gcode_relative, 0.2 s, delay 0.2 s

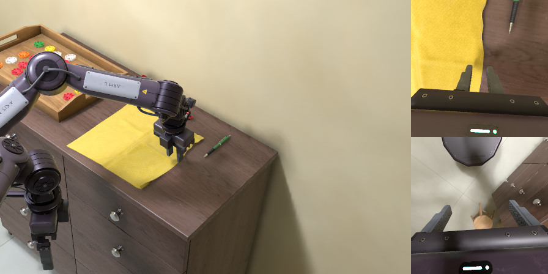R 304 44 156, 0 0 -100, 0 100 0, 110. L 608 427 40, 10 15 -98, 73 -68 -3, 27. Camera 460 -672 1079, 16 74 -65, 99 -13 9

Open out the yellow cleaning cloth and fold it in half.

T2 G91 G1 X0.0 Y0.9 Z-4.9
